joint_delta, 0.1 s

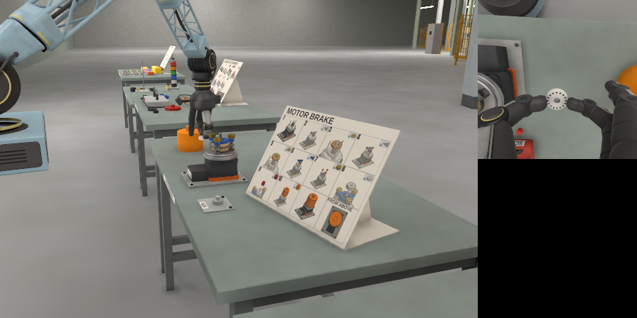R joints -15 47 21 90 -22 46 -38, 708 356 110, 1 0 -100, 13 99 0, 31, tips 0 -29 158, 30 96 176, 0 25 160, -30 95 176. Torso joints 530. Base. Camera 186 -1097 472, 40 87 -28, 91 -42 0

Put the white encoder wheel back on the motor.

R542447515530516526467485t500506497i500500500m500490496r500500500 B500500500
